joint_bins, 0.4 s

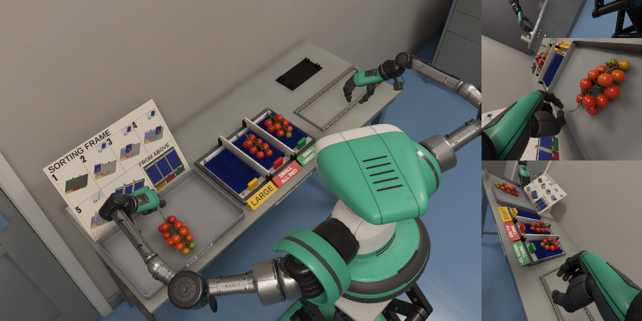R joints 65 119 -59 111 141 -53 -53, 383 -452 1040, 14 10 -99, 81 57 17, 26, tips 15 26 124, 21 68 125, 4 67 125, -13 68 121, -27 70 109. L joints 77 52 -56 62 110 -83 -102, 606 327 946, 36 -6 -93, 17 98 0, 0, tips 20 -64 111, 21 -89 125, 7 -44 74, -10 -40 66, -21 -39 59. Torso joints 230. Base. Camera -223 637 2189, 48 -41 -78, -70 -71 -5

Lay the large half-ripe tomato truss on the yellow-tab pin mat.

128 128 128 128 128 128 128 70 128 128 128 128 128 128 128 128 128 128 128 128 128 128 128 113 129 129 129 127 139 121 0 128 128 128 128 128 128 128 128 128 128 128 128 128 128 128 128 128 128 128
